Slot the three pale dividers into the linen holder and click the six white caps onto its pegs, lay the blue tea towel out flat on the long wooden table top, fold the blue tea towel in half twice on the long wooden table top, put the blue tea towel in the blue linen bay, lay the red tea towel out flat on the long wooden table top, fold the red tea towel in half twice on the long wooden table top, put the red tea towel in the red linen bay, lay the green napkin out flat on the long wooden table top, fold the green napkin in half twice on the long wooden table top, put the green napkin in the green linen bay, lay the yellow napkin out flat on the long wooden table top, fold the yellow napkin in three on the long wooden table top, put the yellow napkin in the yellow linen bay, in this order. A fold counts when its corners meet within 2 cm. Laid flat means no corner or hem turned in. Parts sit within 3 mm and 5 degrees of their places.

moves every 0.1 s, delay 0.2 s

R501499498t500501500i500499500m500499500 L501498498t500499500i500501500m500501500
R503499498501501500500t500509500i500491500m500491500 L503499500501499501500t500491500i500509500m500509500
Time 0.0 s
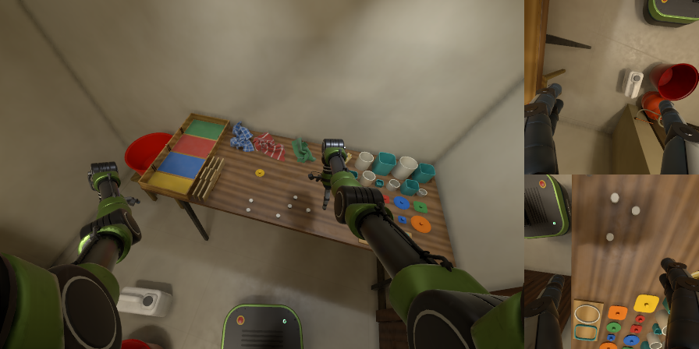C553 R572706379500600500502500600126t500425646i512574647m488574647e565621315 L359707349500600500498500400126t500575645i512426647m488426647e408627299 E501553

R506500498502504499500t500512500i500488500m500488500 L506501504503498502500t500488500i500512500m500512500
R511502499505508498500t500511500i500489500m500489500 L512504511507495504500t500489500i500511500m500511500
R517505501508512497500t500510499i500490499m500490499 L517505518510492506500t500489500i500511500m500511500
R522507503510516497500t500511500i500489500m500489500 L523507524514490508500t500489500i500511500m500511500
R526508503512519497500t500511500i500489500m500489500 L528507527516488509500t500489500i500511500m500511500
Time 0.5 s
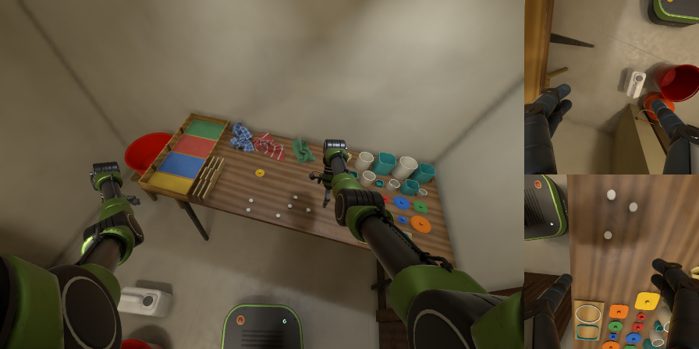C553 R574707379502600503507497600106t500438646i512561647m488561647e566622314 L360708351497600503501504400107t500563646i512439647m488439647e410629298 E501553

R528508502512520496500t500512500i500488500m500488500 L532507527517486509500t500489500i500511500m500511500
R529507499512521496500t500511500i500489500m500489500 L536506525517484508500t500489500i500511500m500511500
R529505496511522496500t500511500i500489500m500489500 L539505521516483506500t500489500i500511500m500511500
R528503493510523497500t500511500i500488500m500488500 L542504518516482505500t500489500i500511500m500511500
R528502490509524498500t500512500i500488500m500488500 L545502514515481503500t500489500i500512500m500512500
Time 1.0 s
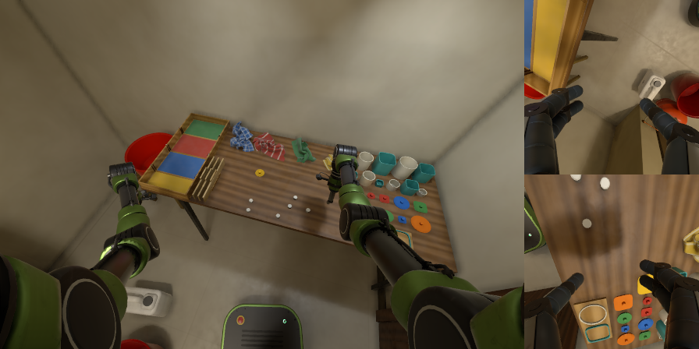C553 R584710381509598516531482593072t500454646i512544647m488544647e569629307 L371711362484596522517525405074t500546646i512455647m488455647e419637293 E501553

R528501488508524498500t500504499i500497499m500497499 L547499509515480501500t500488500i500512500m500512500
R526500485508524498500t500513497i500490498m500490498 L549497504514480500500t500488500i500512500m500512500
R525499483507524499500t500503500i500498500m500498500 L551496500513479498500t500487500i500513500m500513500
R523498481507524499500t500511498i500491499m500491499 L553495495512479497500t500494500i500505500m500505500
R523498480506524500500t500499501i500500501m500500501 L554494491511479495500t500491497i500507498m500507498
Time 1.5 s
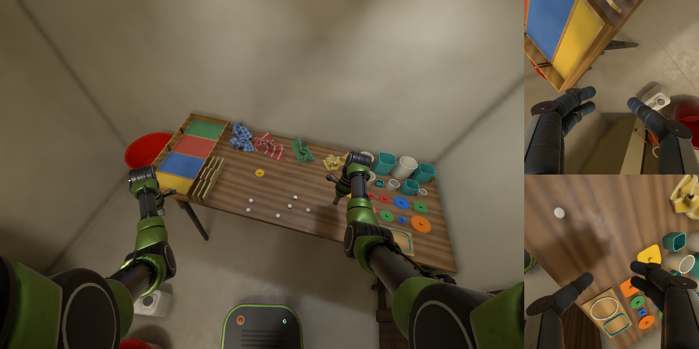C553 R594711378519596523557470576044t500469644i512531646m488531646e572637297 L388712367473590534539543418040t500529646i512472647m488472647e430645284 E501553

R522498478506524500500t500497501 L556492487510479493500t500495500i500505500m500505500
R521497476506525501500i500503501m500503501 L557491483509479492500t500492498i500506499m500506499
R519496474505525501500 L557490478507479490500t500486495i500511497m500511497
R517494472505525502500 L557488473505479489500t500498499i500502499m500502499
R515493471504524502500 L556486469504480488500t500504502i500499501m500499501
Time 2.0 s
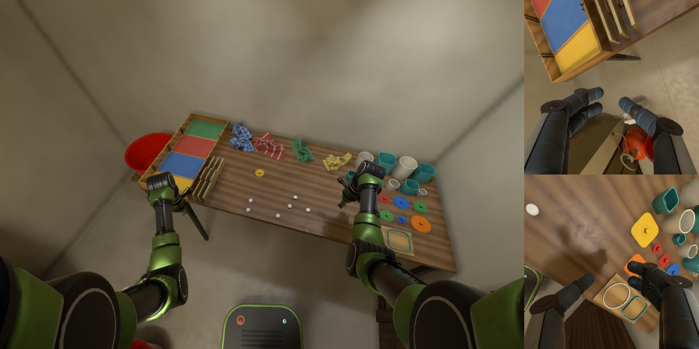C554 R599713367526594524578465552043t500469645i512530647m488530647e570647283 L405712360468587538563549440018t500517644i512482646m488482646e436654268 E501553

R513493470504524503500 L556484465502480488500i500496502m500496502
R512492469504524503500 L555482462501482487500
R510492468504525504500 L553482459499483487500
R508490466503525504500 L551482457498484487500t500501500
R506489464503524505500 L550482455496485487500
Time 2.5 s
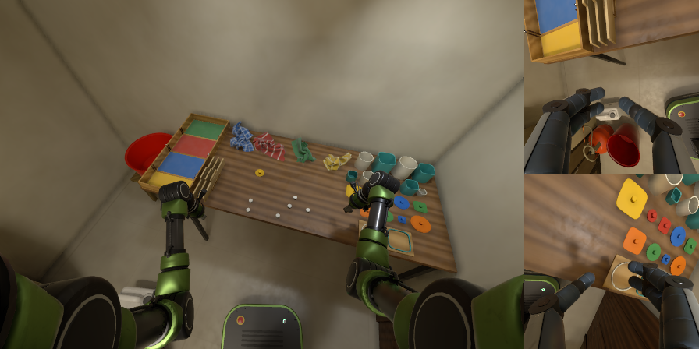C554 R605711356530593519592466522044t500468646i512530647m488530647e569652272 L427706348472590533583540462019t500518645i512483646m488483646e442658253 E501553

R504487463503524506500 L548482454495486487500
R502486461503524506500 L545482452494488487500
R499485460502524507500 L542481451493489487500
R496484460502524507500 L539480450491490488500
R493483460502524508500 L536478448490491489500
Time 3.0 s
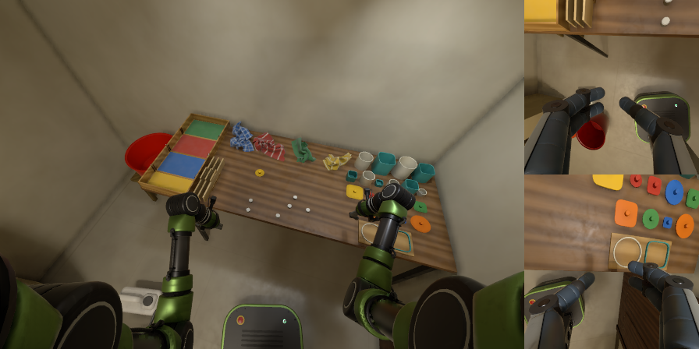C554 R607707343528595514596473489044t500468646i512530647m488530647e566656260 L446700331482595524594524477019t500519645i512483646m488483646e444659238 E501553

R491482459501524508500 L533477447489492490500
R488480458501523509500 L529477447488493490500
R485478456501523510500 L527478448488495491500
R481476455500522511500 L522481455490496492500
R479475454499522511500 L517485463492497494500
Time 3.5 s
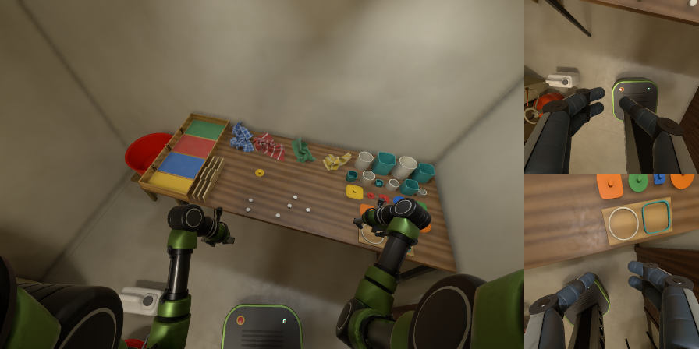C554 R605700327521597508590484459044t500468646i512530647m488530647e560658248 L460691311493599510599508487019t500519645i512482646m488482646e443657226 E501553

R475474453498521512500 L511489475494498496500
R472474452497520513500
R473476457497517512500
R478481466497513509500
R485487477498508506500
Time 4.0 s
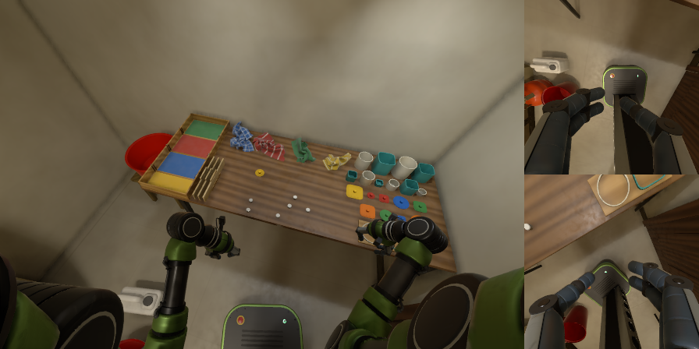C554 R596690309507600502576496435044t500468646i512530647m488530647e551658236 L466687300500600500599500490019t500519645i512482646m488482646e442656220 E501553

hold
hold
hold
L500500499
hold
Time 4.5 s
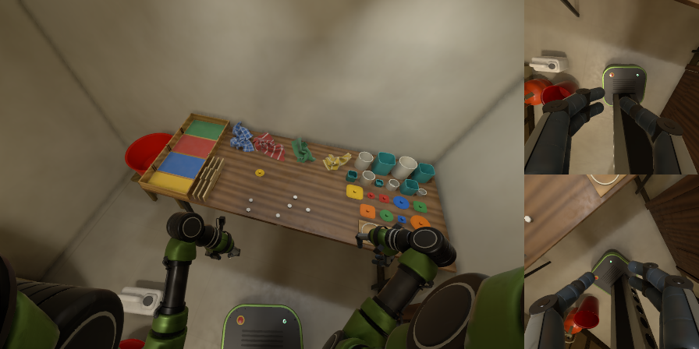C554 R591686302500600500570500428044t500468646i512530647m488530647e545658231 L467686300500600500599500490019t500519645i512482646m488482646e442656220 E501553

hold
R499499499
hold
L499499498
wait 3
L500500499
B502501500
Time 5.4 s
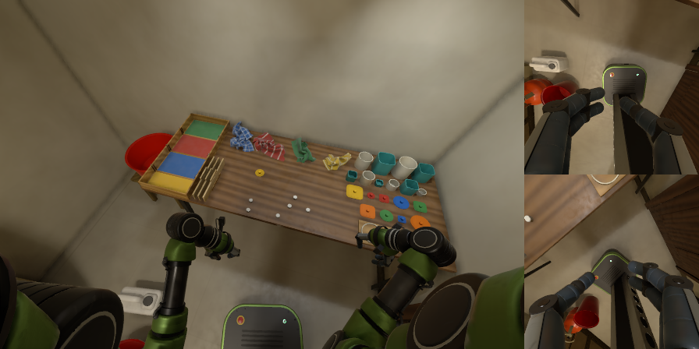C554 R591686302500600500570500428044t500468646i512530647m488530647e545658231 L466686299500600500599500490019t500519645i512482646m488482646e442656219 E501553

B507504498
B514508497
B522511495
B529515494
B536519492
B542522491
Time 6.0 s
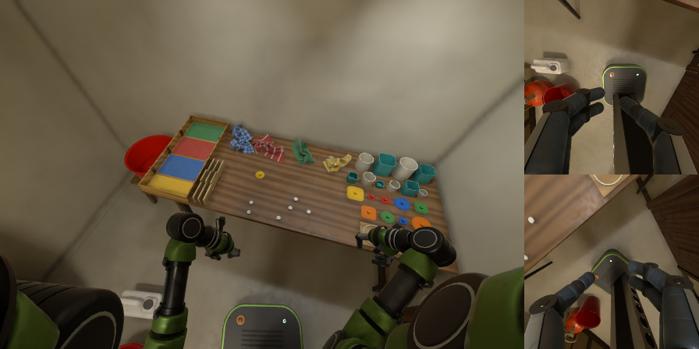C553 R593683307500600500569500428044t500468646i512530647m488530647e547655238 L469683305500600500599500489019t500519645i512482646m488482646e444653226 E501553

B548524489
B553526488
B557529487
R500500501 B560531487
B562532486
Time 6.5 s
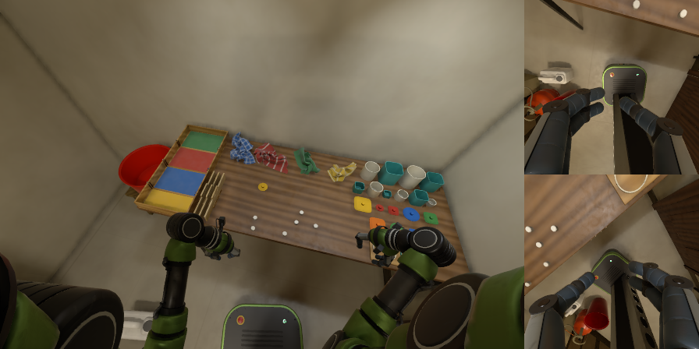C553 R593684304500600500569500428044t500468646i512530647m488530647e547656234 L469684302500600500599500489019t500519645i512482646m488482646e444654222 E501553

B564532486
B565533485
B566534485
B565533486
B563532486
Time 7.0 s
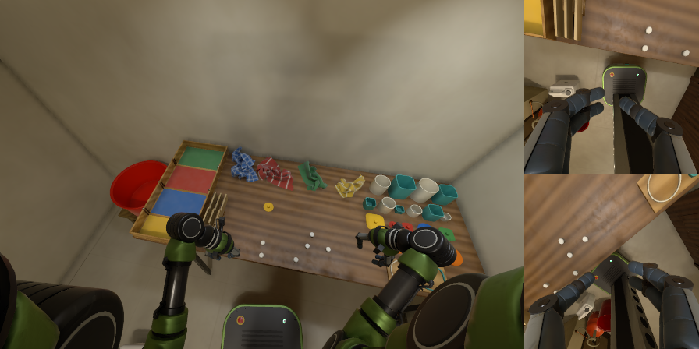C554 R588685305500600500569500428044t500468646i512530647m488530647e542657235 L464686304500600500599500488019t500519645i512482646m488482646e439655224 E501553

B560531487
B557529487
B553527488
B548525489
B542522491
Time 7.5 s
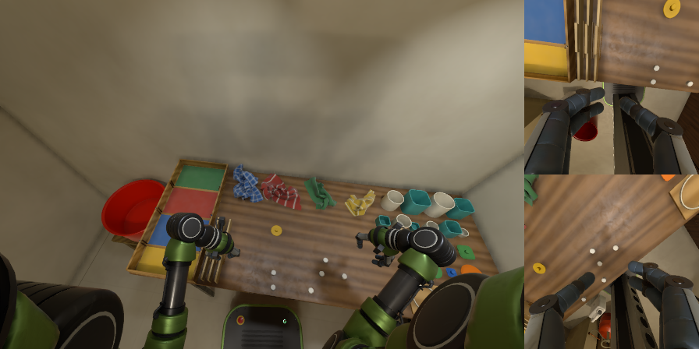C553 R592686307500600500570500428044t500468646i512530647m488530647e547657236 L468686305500600500599500489019t500519645i512482646m488482646e444655224 E501553

B536518492
B529515493
B522512495
B515508497
B508504498
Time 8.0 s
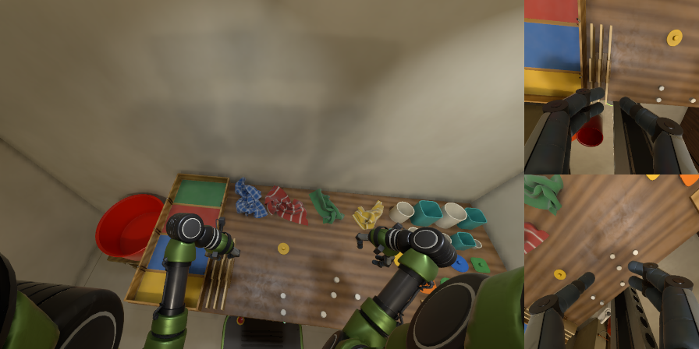C553 R591686306500600500570499428044t500468646i512530647m488530647e546657234 L467686303500600500599500489019t500519645i512482646m488482646e443655222 E501553

hold
hold
hold
hold
hold
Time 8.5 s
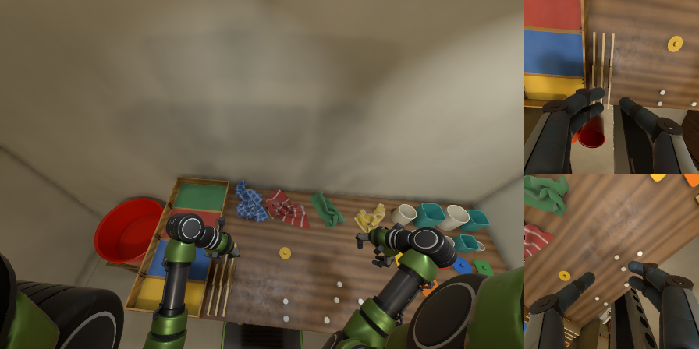C553 R590683304500600500569500427044t500468646i512530647m488530647e543654234 L466683303500600500599500488019t500519645i512482646m488482646e440652223 E501553

hold
hold
hold
hold
hold
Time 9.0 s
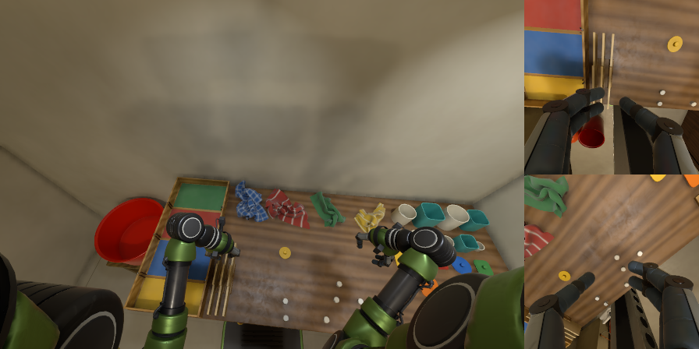C553 R590683305500600500569500427044t500468646i512530647m488530647e543654235 L465683304500600500599500488019t500519645i512482646m488482646e440652224 E501553

R500503499e500504500 L500503499e500504500
R500510499e500510500 L500510500e500510500
R499518499e500518500 L500518500e500518500
R499526499e499524499 L499526499e500524499
R500533499e499527499 L499533499e500527498
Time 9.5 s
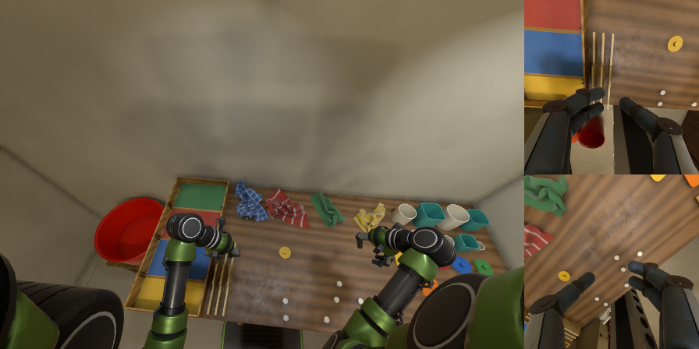C553 R590683305500600500569500427044t500468646i512530647m488530647e543655235 L465684305500600500599500488019t500519645i512482646m488482646e440653225 E501553

R500533499e499529499 L499533499e500528498
R500531499e500529500 L500531499e500529499
R500529499e500529500 L500529499e500529500
R500529499e500529500 L500529499e500529500
R500529499e500529500 L500529499e500529500
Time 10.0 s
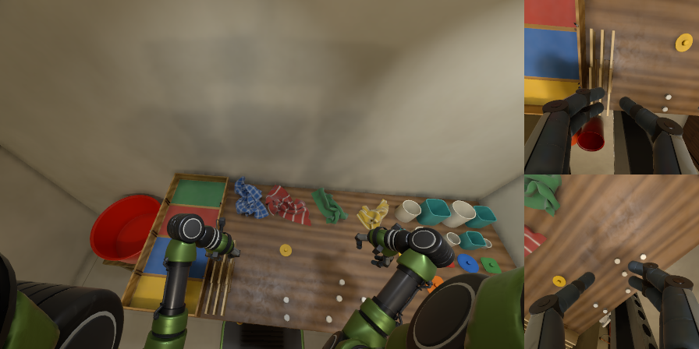C553 R595688308500600500569500428044t500468646i512530647m488530647e548658237 L470689306500600500599500489019t500519645i512482646m488482646e446656225 E501553

R499528499e500529500 L500529499e500529500
R499529499e500529500 L500529499e500529500
R499528500e500529500 L500528499e500529500
R500528500e500529500 L500528499e500529501
R500528500e500529500 L500528500e500529500
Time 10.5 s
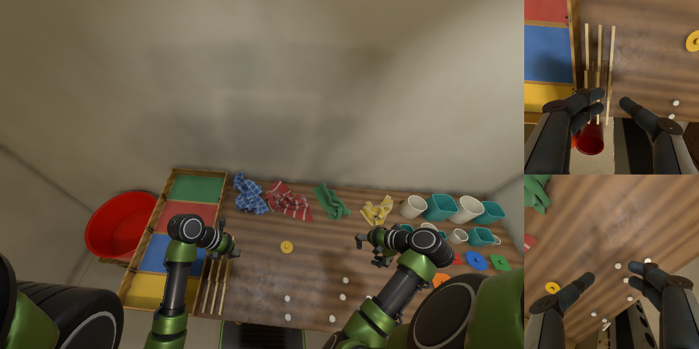C554 R591688305500600500570500428044t500468646i512530647m488530647e545658234 L467688303500600500599500490019t500519645i512482646m488482646e442656222 E501553

R500528499e500529500 L500528500e500529500
R500525499e501529501 L499525500e500529501
R500519499e502526502 L499519499e500527502
hold
hold
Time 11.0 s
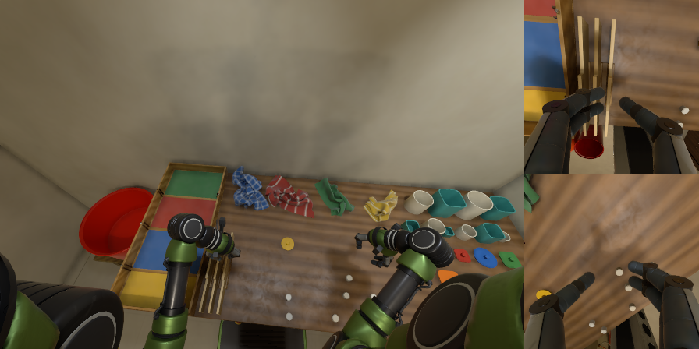C554 R592689304500600500569500428044t500468646i512530647m488530647e545659233 L467689302500600500599500489019t500519645i512482646m488482646e443657221 E501553

hold
hold
hold
E499509
E498531
E496553
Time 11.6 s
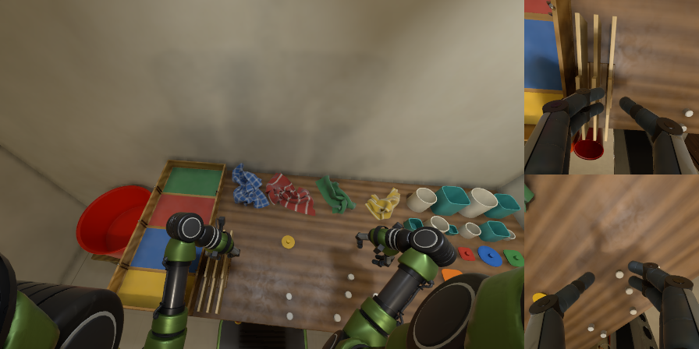C554 R593683306500600500571500430044t500468646i512530647m488530647e549655235 L469683301500600500600500492019t500519645i512482646m488482646e446653220 E501553

E495562
E496549
hold
hold
hold
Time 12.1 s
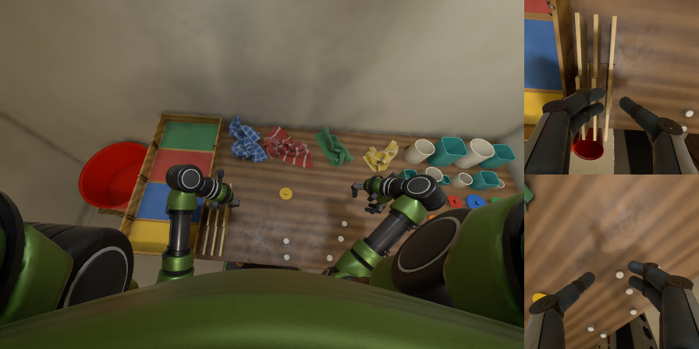C566 R596679305500600500571500429044t500468646i512530647m488530647e552651234 L472679301500600500600500491019t500519645i512482646m488482646e449649220 E500566

hold
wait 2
L494501498t500498500i500502500m500502500
L486503496
L474506493t500491497i500507498m500507498
L465510491500499500500t500498500i500501500m500501500
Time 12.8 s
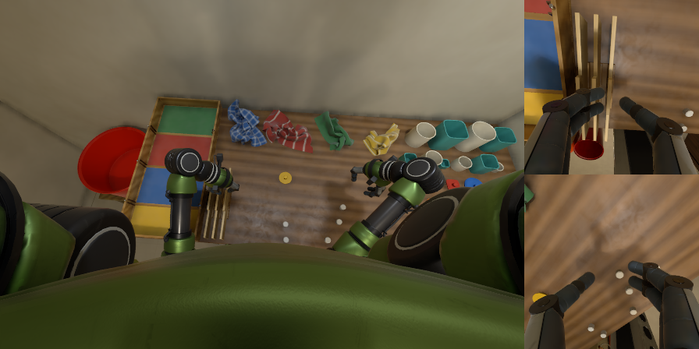C568 R590679313500600500571500430044t500468646i512530647m488530647e546651241 L466679308500600500600500491019t500519645i512483646m488483646e443649227 E500569

L462515489t500492497i500506498m500506498
L464520489500499500500t500502502i500499501m500499501
L472521491500499500500t500498499i500502499m500502499
L482519494t500504502i500497501m500497501
L490513496t500502501i500499501m500499501
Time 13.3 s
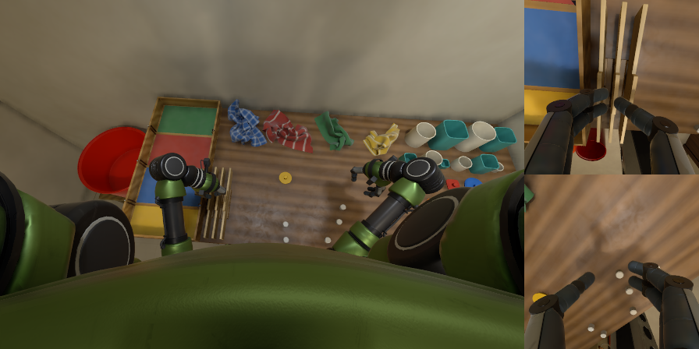C568 R590679313500600500571500430044t500468646i512530647m488530647e546651241 L454684305500600500600500492006t500512644i512488645m488488645e449648223 E500569

L496508498
hold
hold
hold
hold
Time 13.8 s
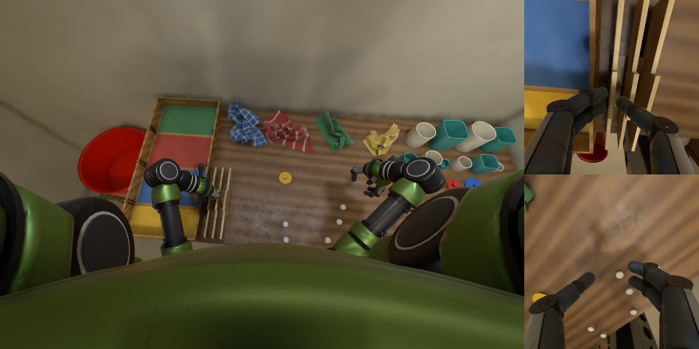C568 R590679313500600500571500430044t500468646i512530647m488530647e546651241 L449689303500600500600500493011t500515645i512486647m488486647e452647222 E500569

hold
hold
hold
L500499500
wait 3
L499501500
L499503500
L499506499
L500508499
L500510498
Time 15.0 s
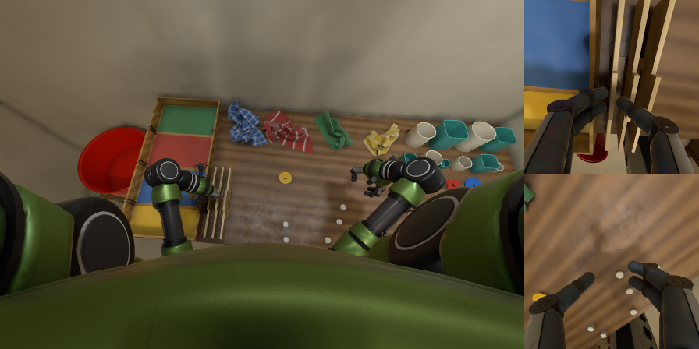C568 R590679313500600500571500430044t500468646i512530647m488530647e546651241 L449689304500600500600500493011t500515645i512486647m488486647e451647222 E500569

L500510498
L500508498
L500506499
hold
hold
